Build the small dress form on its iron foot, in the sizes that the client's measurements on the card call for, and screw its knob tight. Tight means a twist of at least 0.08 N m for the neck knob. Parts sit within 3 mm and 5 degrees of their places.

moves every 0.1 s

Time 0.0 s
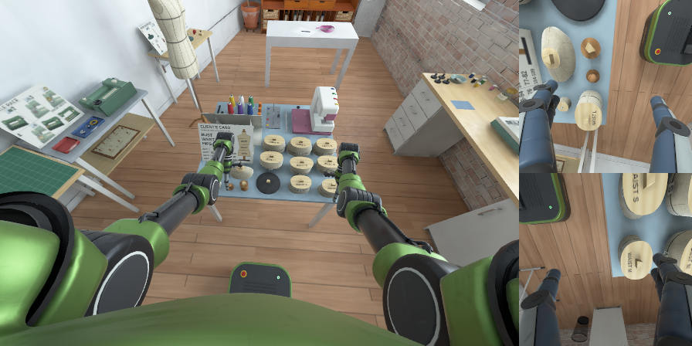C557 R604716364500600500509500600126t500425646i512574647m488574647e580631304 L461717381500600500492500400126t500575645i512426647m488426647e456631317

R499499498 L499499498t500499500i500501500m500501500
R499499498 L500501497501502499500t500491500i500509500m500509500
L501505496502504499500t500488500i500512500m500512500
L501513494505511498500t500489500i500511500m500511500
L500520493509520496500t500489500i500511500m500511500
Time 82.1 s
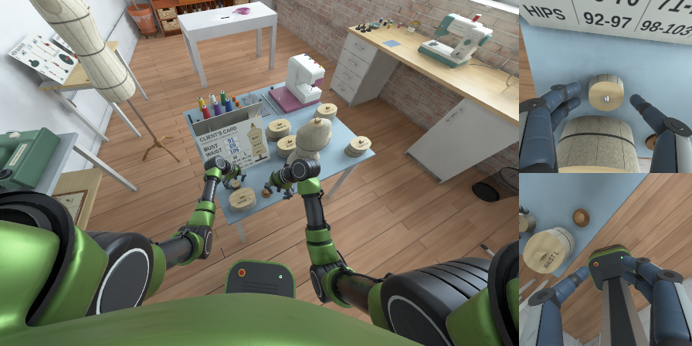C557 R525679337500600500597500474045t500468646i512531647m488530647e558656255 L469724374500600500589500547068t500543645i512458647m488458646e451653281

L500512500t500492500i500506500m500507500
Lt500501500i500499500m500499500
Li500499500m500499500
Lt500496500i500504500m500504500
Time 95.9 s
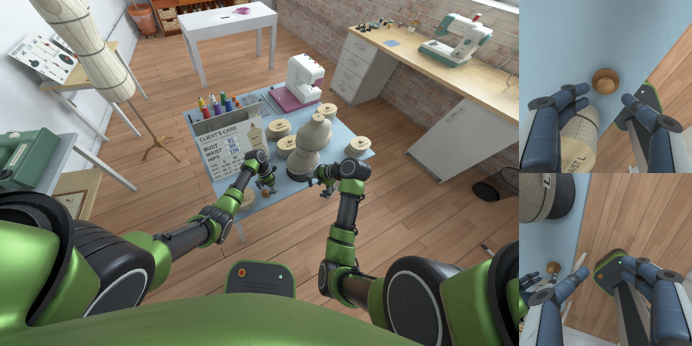C557 R568679343500600500577500436045t500468646i512531647m488530647e563656254 L512718361500600499577500437045t500532646i512470647m488469647e467646293

hold
hold
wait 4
L501499499
hold
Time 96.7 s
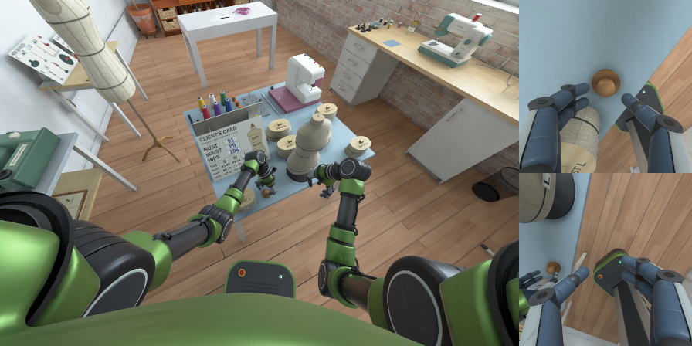C557 R568679343500600500577500436045t500468646i512531647m488530647e563656254 L512719361500600500577500436045t500532646i512470647m488469647e467646293

hold
hold
L500506500
L501511501t500499500i500501500
L501516502t500495499i500504499m500503499
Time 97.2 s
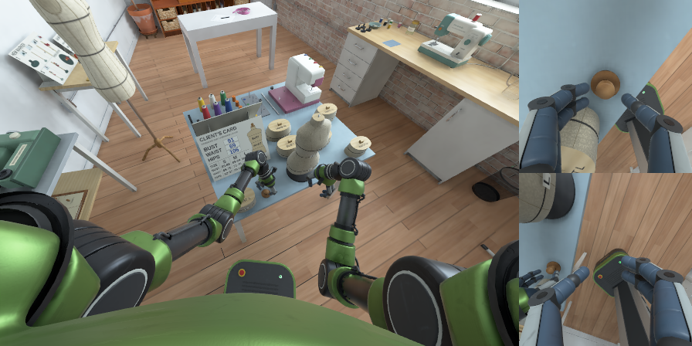C557 R568679343500600500577500436045t500468646i512531647m488530647e563656254 L513720361500600500577500436045t500532646i512470647m488469647e467645294

L501516501t500498500i500502500m500503500
L500512500t500494499i500504499m500505499
Lt500501500i500500501m500501500
Lt500501500
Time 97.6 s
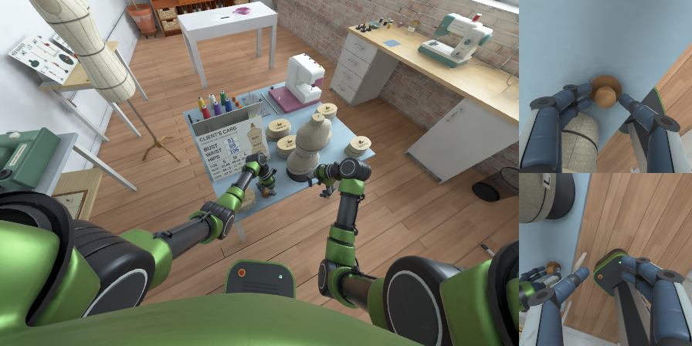C557 R568679343500600500577500436045t500468646i512531647m488530647e563656254 L513725362500600500577500436037t500527645i512473646m488473646e468644296

Lt500497501i500503501m500503501
Li500506500m500504501
Lt500495500
Lt500494500i500506500m500505500
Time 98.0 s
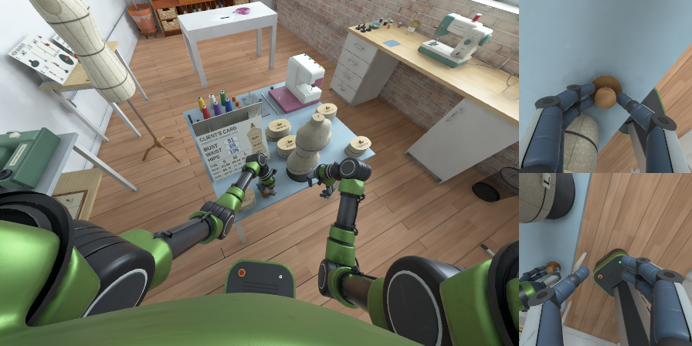C557 R568679343500600500577500436045t500468646i512531647m488530647e563656254 L513725362500600500577500436030t500524646i512477647m488476647e468644296

Lt500494500i500506500m500506500
Lt500495500i500506500m500506500
Li500506500m500506500
Lt500496498i500504498m500503498
Lt500489496i500507497m500507497
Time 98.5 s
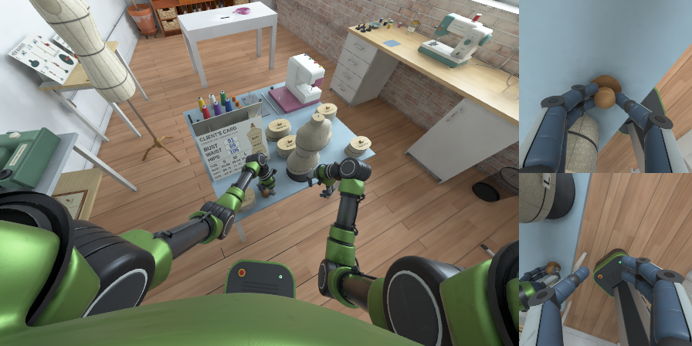C557 R568679343500600500577500436045t500468646i512531647m488530647e563656254 L513725362500600500577500436022t500521646i512482647m488481647e468644296

Lt500484493i500511495m500510495
Lt500484494m500511496
L500496499i500512496
L500493499
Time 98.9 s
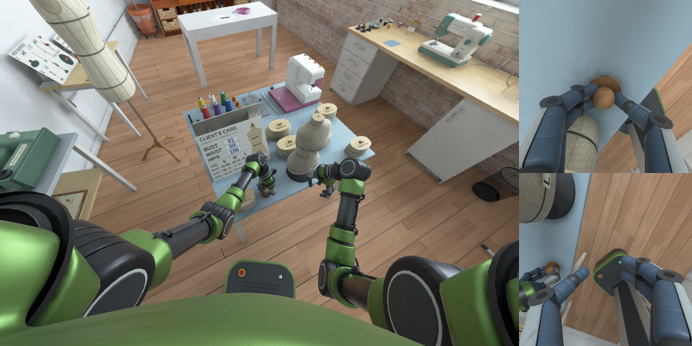C557 R568679343500600500577500436045t500468646i512531647m488530647e563656254 L513724362500600500577500436020t500519645i512482647m488481646e468644296

L500488499
L500484500
L499483500
L499484499
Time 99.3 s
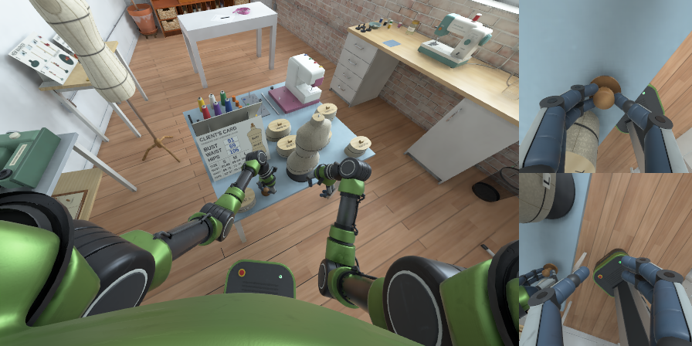C557 R568679343500600500577500436045t500468646i512531647m488530647e563656254 L513720362500600500577500436020t500519645i512482647m488481646e468645295

hold
hold
hold
hold
R504498502500501501500t500496500i500504500m500504500 L500493500500498500500
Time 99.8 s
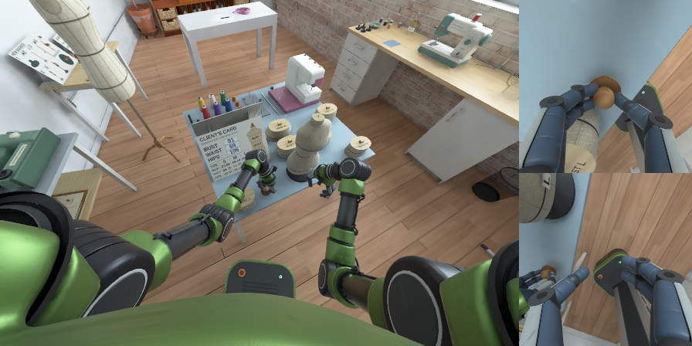C557 R568679343500600500577500436045t500468646i512531647m488530647e563656254 L513718362500600500577500436020t500519645i512482647m488481646e467645294

R509495504500503503500t500488500i500512500m500512500 L501485500500495500500
R518491509499506507500t500480500i500520500m500520500 L503473503500489500500
R527487514498509512500t500475500i500525500m500526500 L506463506501482500500
R537483520496514518500t500481500i500520500 L509454511501474500500
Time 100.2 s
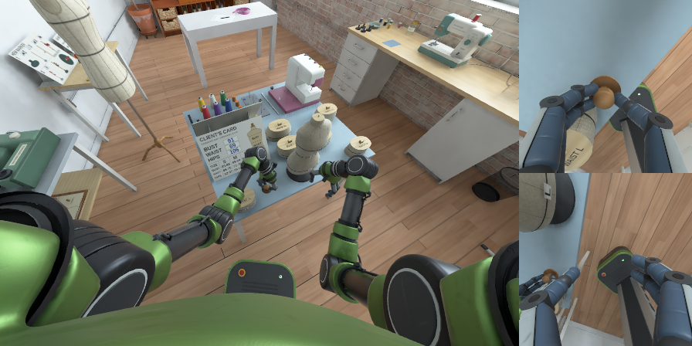C557 R573677346493600499573504432082t500450646i512548647m488548647e566656259 L514711363500600500583500445020t500519645i512482647m488481646e467646293

R544480523493519524500i500512499 L511450513500468500500
R548478525491522528500 L513448516500465499500
R549478525488523530500 L513448517500464499500
R548478524486523530500m500501500 L511449517500467499500
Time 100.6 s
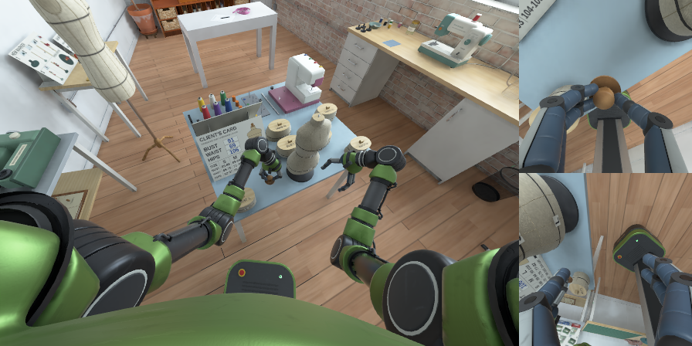C557 R587671354463593494552515416104t500439646i512560647m488560647e577651272 L518694368500600500598500480020t500518645i512482647m488481646e467647292

R547479524484522530500 L508453516500472500500
R547479524483521529500 L506462514500480500500
R547478525482519527500 L504473511501487500500
R543479523484515523500 L502485506
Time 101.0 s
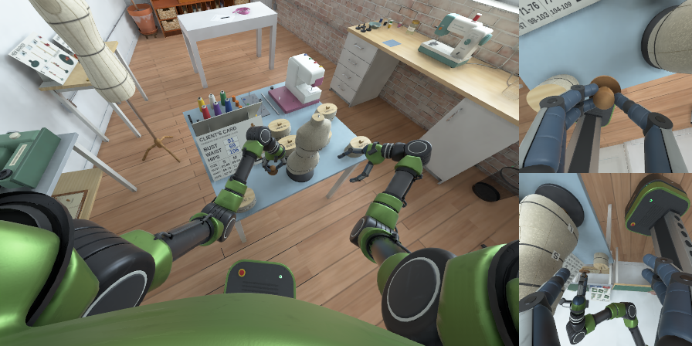C557 R603664363432573490525510404104t500439646i512560646m488560647e593641284 L520681373500600500600500507020t500518645i512482647m488481646e469645295

R538482520486511518500 L500493502
R528486514491507512500
R519490509494504507500
R509493505
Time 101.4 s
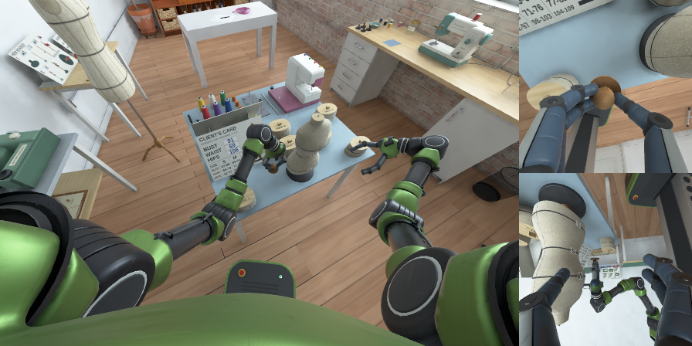C557 R613658369419558489514501401104t500439646i512560646m488560647e603630292 L521679374500600501600500509020t500518645i512482647m488481646e469645295

hold
hold
R499499499
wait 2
R499497499 L499498499
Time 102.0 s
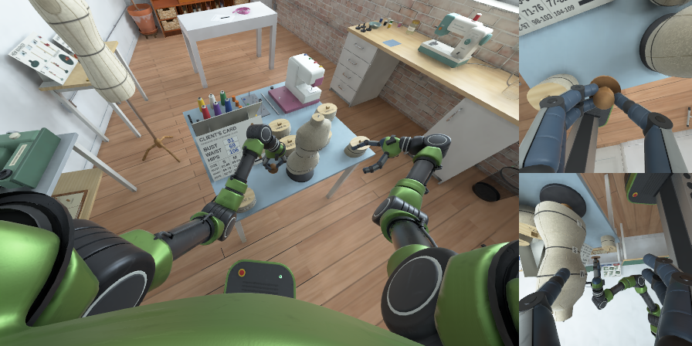C557 R614658369419557489513500401104t500439646i512560646m488560647e605628293 L521679374500600501600500509020t500518645i512482647m488481646e469645295

R498493499e500493501 L499493499e501493502
R498486499e500486501 L499487499e501486502
R498479499e500478501 L499479499e501478502
R499472498e501474501 L499473499e501474502
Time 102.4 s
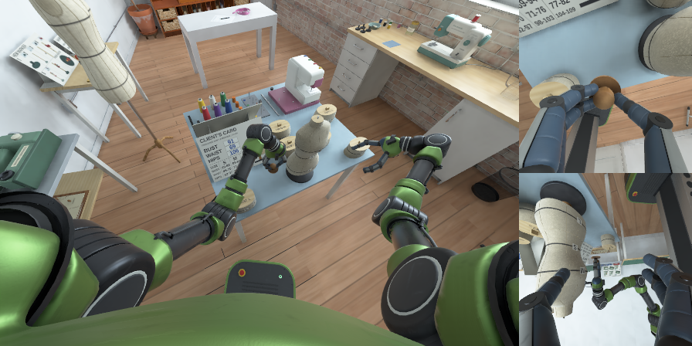C557 R614657369419557489513500401104t500439646i512560646m488560647e605629293 L521679374500600501600500509020t500518645i512482647m488481646e469644295

R499466498e501472501 L499466499e501472503
R499467498e501472501 L499467499e501472503
R499470499e501472502 L499469499e501472502
R499473499e501472501 L499474499e500473502
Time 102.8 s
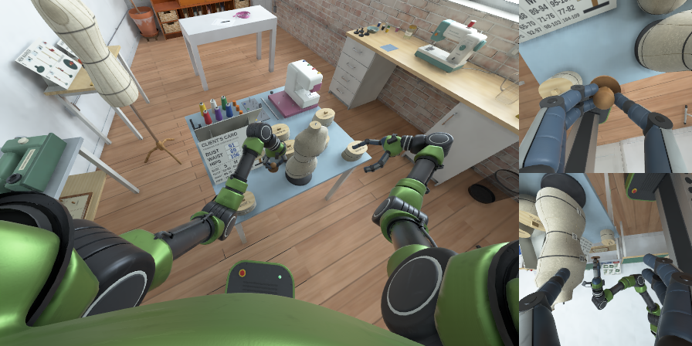C557 R614656369419557489513500401104t500439646i512560646m488560647e605629293 L521677374500600501600500509020t500518645i512482647m488481646e469644295

R499473499e501472501 L499474499e500473502
R498474499e501472501 L499475499e500473501
R498473499e501472501 L498474499e500472501
R498473499e501471501 L498473498e500472501
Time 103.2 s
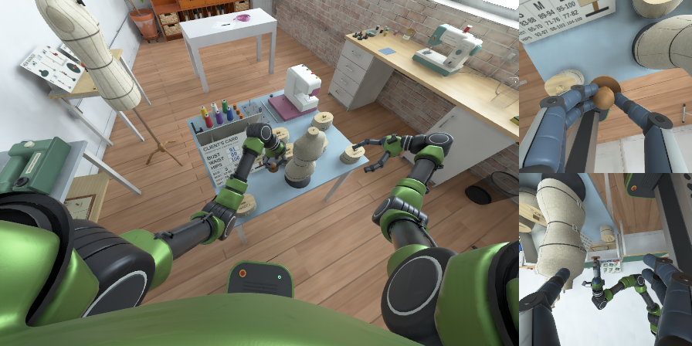C557 R614656369419557489513500401104t500439646i512560646m488560647e605629293 L521678374500600501600500509020t500518645i512482647m488481646e469644295

R499472499e501471501 L498472498e500472502
R499473499e501472501 L499473499e501472502
R499472499e501472501 L499473499e501472502
R499473499e501472501 L499473499t500487495i500513495m500512496e501472502
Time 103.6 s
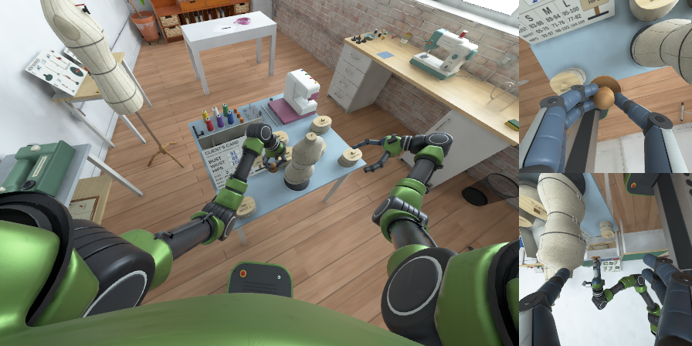C557 R614656369419557489513500401104t500439646i512560646m488560647e605629293 L521678374500600501600500509020t500518645i512482647m488481646e469644295

R498473499e501472501 L499473499e501472502
R498473499e501472501 L499473499e501472502
R498475498e501472501 L499476499e500473501
R499481498e501474501 L499481499e500475501
